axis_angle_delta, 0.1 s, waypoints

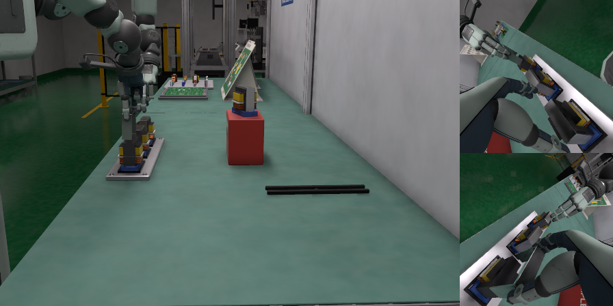R 373 139 146, 0 0 -100, -52 86 0, 66, tips 13 -1 106, 20 78 105, 6 78 105, -8 36 46. L 248 358 123, 2 1 -100, -49 87 0, 81, tips 13 10 104, 20 -88 105, 6 -89 105, -8 -34 55. Base. Camera 1084 -716 342, -45 86 -26, 89 46 1

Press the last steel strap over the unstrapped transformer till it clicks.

right position: 0.0 0.1 -0.4; rotation: 0.62 -0.75 -0.22 2.2; gripper: 5.2; thumb: 0.1 1.9 0.1; index: 0.0 -1.2 0.0; middle: 0.0 -1.2 -0.1; ring: 0.0 0.0 0.0
left position: 0.0 0.0 -0.1; rotation: -0.21 0.98 -0.04 0.6; thumb: -0.1 0.0 -0.1; index: 0.0 0.0 0.0; middle: 0.0 0.0 0.0; ring: 0.0 0.0 0.0
base: -0.1 0.0 0.0
